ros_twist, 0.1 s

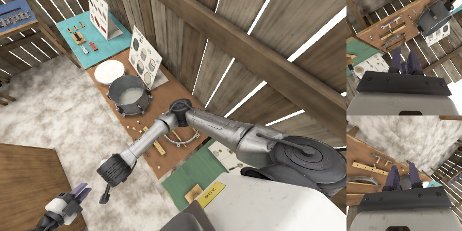R 352 174 304, 31 30 -90, 52 74 42, 26. L 352 327 285, 40 -64 -66, 78 -14 60, 19. Base. Head -37 68. Camera 205 -34 863, 30 -23 -93, -61 -79 0

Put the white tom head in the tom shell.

right_twist: {linear: {x: 0.000, y: 0.000, z: 0.000}, angular: {x: 0.00, y: 0.00, z: 0.00}}
right_gripper: {position: 0.026}
left_twist: {linear: {x: 0.000, y: 0.000, z: 0.000}, angular: {x: 0.00, y: 0.00, z: 0.00}}
left_gripper: {position: 0.019}
cmd_vel: {linear: {x: 0.119, y: 0.011}, angular: {z: -0.22}}
head: {pan: 0.00, tilt: 0.00}
